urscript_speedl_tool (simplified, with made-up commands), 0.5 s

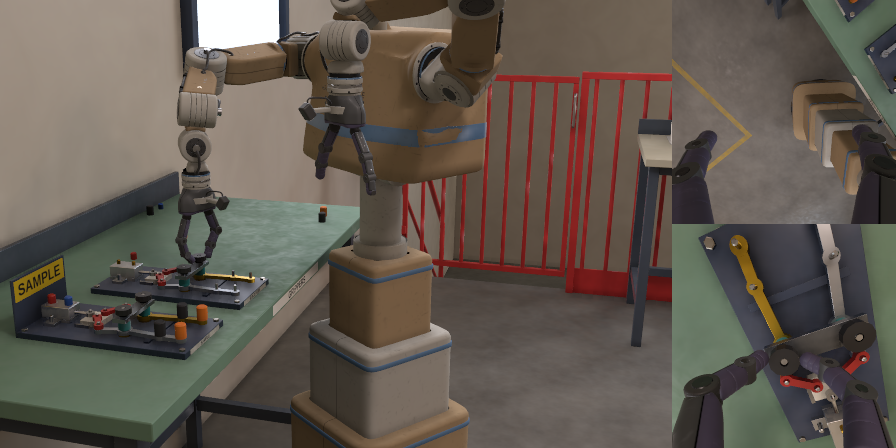R -291 544 1689, 0 100 1, -63 0 -78, 29, tips 0 -23 146, 0 23 147. L 15 319 1415, 0 100 0, -58 0 81, 126, tips 0 75 146, 0 -74 147. Base. Camera 1472, 0 27 96, 100 0 0

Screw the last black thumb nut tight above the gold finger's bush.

right: speedl(in_tool([0.001, 0.000, 0.000, -0.01, -0.01, -2.01]), a=5)
right: rq_move(185)
right: set_thumb([0.000, 0.000, 0.000])
right: set_index([0.000, -0.001, -0.002])
left: speedl(in_tool([0.000, 0.000, 0.000, 0.00, 0.00, 0.00]), a=5)
left: rq_move(0)
left: set_thumb([0.000, 0.000, 0.000])
left: set_index([0.000, 0.000, 0.000])
set_base([0.000, 0.000, 0.000])
